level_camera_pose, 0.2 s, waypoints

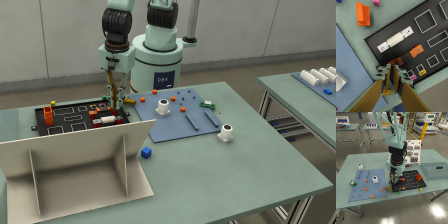R -136 761 1166, 0 100 0, -96 0 28, 9. Base. Camera 1617, 5 56 83, 100 -10 0
R466690541500600500404500528009 B500500500

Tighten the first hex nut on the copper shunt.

R467690541500600500420500560000
